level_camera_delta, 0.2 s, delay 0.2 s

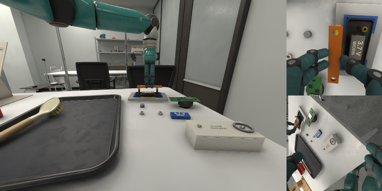R 369 -37 128, -47 77 44, 56 64 -52, 109, tips 0 -64 145, 12 63 146, -12 62 147. L 28 89 468, 0 100 -5, 6 5 100, 17, tips 0 17 146, 12 -17 147, -12 -17 147. Base. Head 22 17. Camera 922, 0 29 96, 100 0 0

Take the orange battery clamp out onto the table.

R500500500500500500501t500500500i500500500m500499500 L500505449499500500485t500492497i500506498m500507498 B500500500 E501500
